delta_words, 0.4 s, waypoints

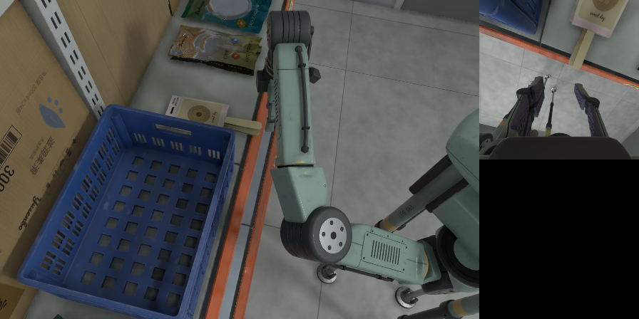R 106 681 511, 1 100 0, -11 1 99, 55. Camera 1766, 3 87 49, 100 -4 0

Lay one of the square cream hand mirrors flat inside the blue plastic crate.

R left 65 down 33 away 56 cw 15 close 7
